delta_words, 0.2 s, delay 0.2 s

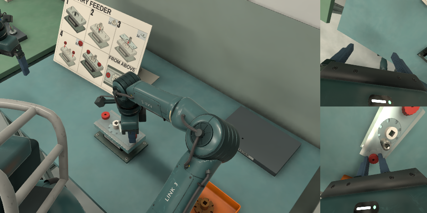R -83 785 600, 0 100 0, -4 0 100, 27. L -494 695 812, 0 100 0, 94 0 -35, 110. Base. Camera 874, 0 74 67, 100 0 0

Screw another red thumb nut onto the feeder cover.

R down 2 away 1 cw 22 open 15 L right 0 B500500500
